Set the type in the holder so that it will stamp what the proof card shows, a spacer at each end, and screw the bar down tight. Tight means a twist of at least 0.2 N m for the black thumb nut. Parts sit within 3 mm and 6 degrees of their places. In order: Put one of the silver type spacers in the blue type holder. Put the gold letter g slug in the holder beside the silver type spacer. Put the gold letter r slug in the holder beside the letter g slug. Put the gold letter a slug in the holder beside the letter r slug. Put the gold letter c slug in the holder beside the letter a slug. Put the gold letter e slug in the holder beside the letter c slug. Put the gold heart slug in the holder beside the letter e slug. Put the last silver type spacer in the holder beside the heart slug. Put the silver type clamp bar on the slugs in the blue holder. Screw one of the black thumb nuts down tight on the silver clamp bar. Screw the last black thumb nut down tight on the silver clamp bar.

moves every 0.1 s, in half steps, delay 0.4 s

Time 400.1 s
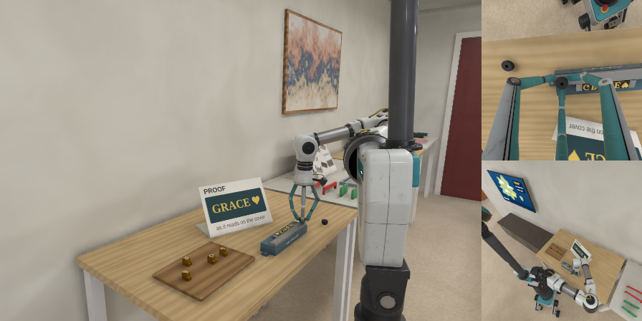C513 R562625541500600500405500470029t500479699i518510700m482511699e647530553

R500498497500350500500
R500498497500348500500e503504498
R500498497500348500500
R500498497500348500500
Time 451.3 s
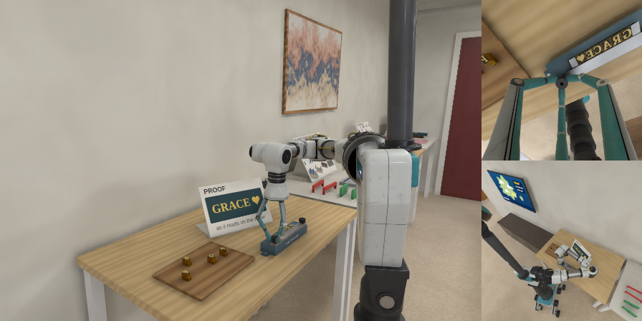C513 R531625500500600500597500477020t500484699i514508699m485509699e583559570

R500496497500650500500
R500498497500650500500
R500498497500628500500t500506499i493497498m507496498
R500498497500588500500t500499500i500499500m501500500
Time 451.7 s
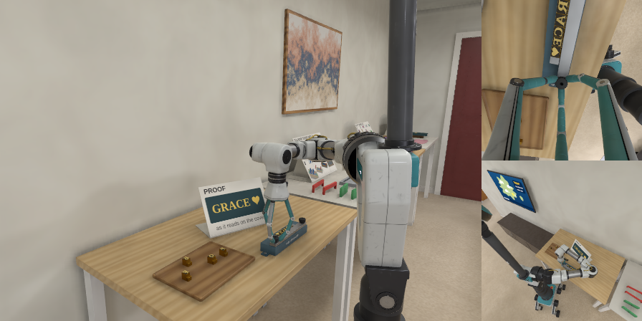C513 R531625500500600500545500411020t500484699i513508699m485508699e583560570

R500498497500546500500i501500500m499500500
Rt500498500i501501500m499500500
R502498496500506500500t500498500i501502500m498500500
Rt500497500i502502500m498501500
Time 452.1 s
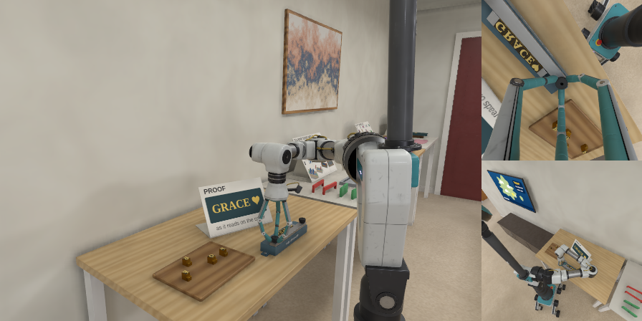C513 R531625500500600500467500406021t500484699i514508700m484508699e583560570

Rt500497500i503502500m497502500
Ri503501500m499501500
R500498497500492500500
R502498499500452500500t500499500m500501500
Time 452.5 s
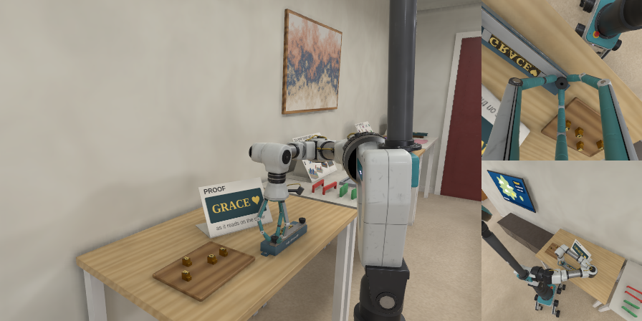C513 R531625500500600500455500411026t500481699i516510700m482509700e583560570

R502498499500404500500
R502496499500368500500
R500496497500354500500
R500498497500350500500e512490503
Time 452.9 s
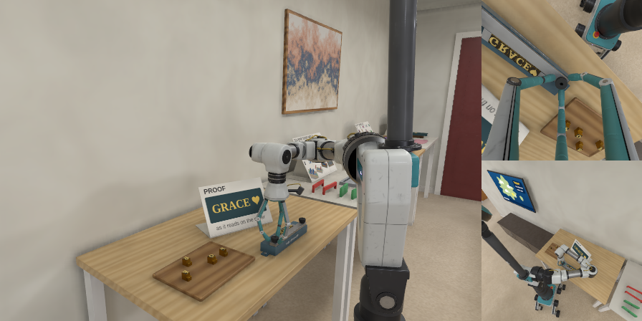C513 R531625499500600500457500410031t500478699i519511700m481510700e583560570

R500498497500350500500
R502498496501348502500
R502498496501348502500
R502498496500348500500
